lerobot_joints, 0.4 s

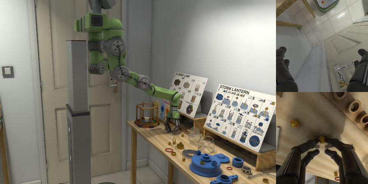R joints -3 11 44 18 24 -98 89, 521 -196 821, -14 -10 -99, 58 -81 0, 15, tips 18 -15 147, 18 16 147, -18 15 147, -18 -15 147. L joints 46 -5 89 27 56 -143 -22, 399 524 1095, 0 0 -100, -85 53 0, 126, tips 18 96 131, 18 -96 133, -18 -97 133, -18 96 132. Torso joints 837. Base. Camera -366 -1543 1431, 41 89 -20, 91 -41 2
{"right_j1.pos": -3.3, "right_j2.pos": 11.4, "right_j3.pos": 43.9, "right_j4.pos": 17.9, "right_j5.pos": 24.3, "right_j6.pos": -97.7, "right_j7.pos": 88.8, "right_grip.pos": 12, "right_thumb_x.pos": 18.4, "right_thumb_y.pos": -14.6, "right_thumb_z.pos": 146.8, "right_index_x.pos": 18.4, "right_index_y.pos": 16.1, "right_index_z.pos": 146.7, "right_middle_x.pos": -18.4, "right_middle_y.pos": 15.1, "right_middle_z.pos": 146.6, "right_ring_x.pos": -18.4, "right_ring_y.pos": -15.3, "right_ring_z.pos": 146.5, "left_j1.pos": 45.8, "left_j2.pos": -5.3, "left_j3.pos": 89.3, "left_j4.pos": 26.7, "left_j5.pos": 56.5, "left_j6.pos": -143.3, "left_j7.pos": -21.6, "left_grip.pos": 100, "left_thumb_x.pos": 18.4, "left_thumb_y.pos": 96.0, "left_thumb_z.pos": 130.9, "left_index_x.pos": 18.4, "left_index_y.pos": -95.7, "left_index_z.pos": 132.7, "left_middle_x.pos": -18.4, "left_middle_y.pos": -96.5, "left_middle_z.pos": 132.7, "left_ring_x.pos": -18.4, "left_ring_y.pos": 96.5, "left_ring_z.pos": 132.3, "t1.pos": 837.0, "forward.pos": 0.0, "left.pos": 0.0, "turn_left.pos": 0.0}

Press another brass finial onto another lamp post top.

{"right_j1.pos": -3.3, "right_j2.pos": 11.4, "right_j3.pos": 43.9, "right_j4.pos": 17.9, "right_j5.pos": 24.3, "right_j6.pos": -97.7, "right_j7.pos": 88.8, "right_grip.pos": 12, "right_thumb_x.pos": 18.4, "right_thumb_y.pos": -15.6, "right_thumb_z.pos": 146.8, "right_index_x.pos": 18.4, "right_index_y.pos": 16.1, "right_index_z.pos": 146.2, "right_middle_x.pos": -18.4, "right_middle_y.pos": 7.2, "right_middle_z.pos": 146.7, "right_ring_x.pos": -18.4, "right_ring_y.pos": -7.4, "right_ring_z.pos": 146.6, "left_j1.pos": 45.8, "left_j2.pos": -5.3, "left_j3.pos": 89.3, "left_j4.pos": 26.7, "left_j5.pos": 56.5, "left_j6.pos": -143.3, "left_j7.pos": -21.6, "left_grip.pos": 100, "left_thumb_x.pos": 18.4, "left_thumb_y.pos": 96.0, "left_thumb_z.pos": 131.0, "left_index_x.pos": 18.4, "left_index_y.pos": -96.9, "left_index_z.pos": 131.8, "left_middle_x.pos": -18.4, "left_middle_y.pos": -96.7, "left_middle_z.pos": 132.5, "left_ring_x.pos": -18.4, "left_ring_y.pos": 96.8, "left_ring_z.pos": 132.1, "t1.pos": 837.0, "forward.pos": 0.0, "left.pos": 0.2, "turn_left.pos": 0.0}
